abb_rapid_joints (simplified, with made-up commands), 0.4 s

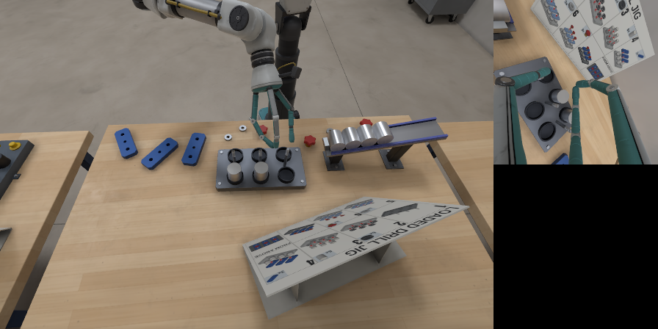R joints 80 68 -82 110 -130 59 -63, 652 -310 188, 71 -3 -70, 29 -90 34, 39, tips 0 -65 199, 6 3 199, -6 3 199. Torso joints 427. Base. Camera 1007 -473 679, -53 12 -84, 26 96 -3
MoveAbsJ [80.3,68.0,-82.4,110.2,-130.1,59.5,-63.4], v10, fine, tool0;
g_MoveTo 39.5;
Set_thumb [0.0,-64.9,199.3];
Set_index [6.0,3.3,199.4];
Set_middle [-5.8,3.3,199.3];
Set_torso [426.6];
Set_base [0.0,0.0,0.0];

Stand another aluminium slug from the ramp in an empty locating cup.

MoveAbsJ [87.2,55.0,-87.6,111.8,-133.1,67.3,-96.1], v300, fine, tool0;
g_MoveTo 39.2;
Set_thumb [0.0,-65.2,199.1];
Set_index [5.1,3.6,200.0];
Set_middle [-5.3,3.5,199.6];
Set_base [0.0,-0.1,0.0];
